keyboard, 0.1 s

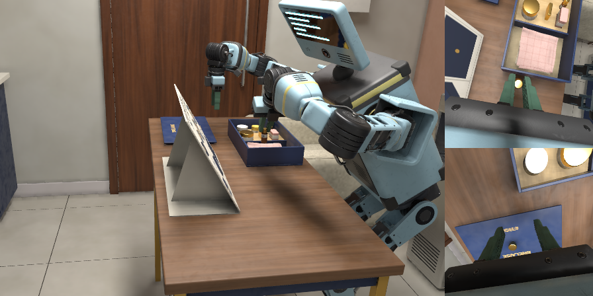R -8 462 1721, 0 100 0, 18 0 -98, 55. L 157 439 1369, -9 87 49, 98 0 18, 15. Base. Camera 589, 1 35 94, 100 -4 0

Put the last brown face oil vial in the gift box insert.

L> x5 B -4 -16 0.0
